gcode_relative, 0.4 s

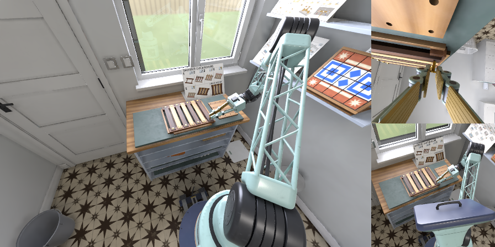R 648 -233 87, -1 93 -37, -100 -2 -2, 15. Camera 55 185 749, 64 -21 -74, -32 -95 0

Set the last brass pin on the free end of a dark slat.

G91 G1 X0.0 Y0.0 Z-10.0 A0.0 B0.0 C0.0 S0.0
